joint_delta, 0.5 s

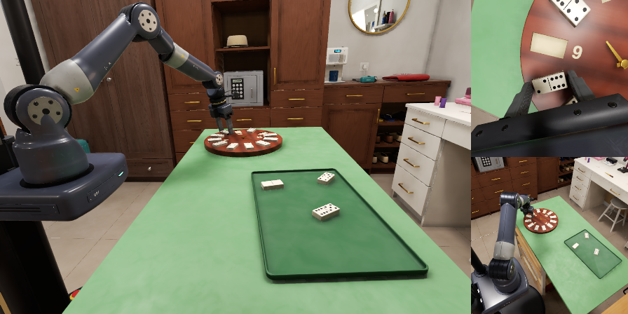R joints -54 60 57 -3 50 12, 445 508 37, 17 15 -97, 68 -73 0, 62. Torso joints 505. Base. Camera 583 -564 316, -9 93 -35, 100 8 -4

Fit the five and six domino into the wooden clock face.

R514469522504507486500 B500500500
